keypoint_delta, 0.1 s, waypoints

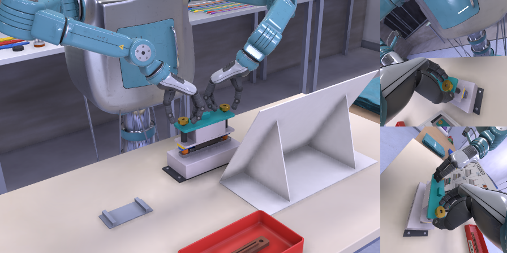R -37 550 1165, -1 100 0, 99 1 14, 39, tips 15 19 124, 24 73 126, 6 74 126. L 79 550 1244, 0 100 1, 100 0 -5, 39, tips 15 -20 124, 23 -73 126, 6 -74 125. Base. Camera 713, -1 44 90, 100 3 0

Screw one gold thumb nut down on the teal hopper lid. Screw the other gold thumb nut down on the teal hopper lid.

R500500500517501475486501525t499500500i500500500m500500500 L500500501498500532503501468t500500500i500500500m500499500 B500500500
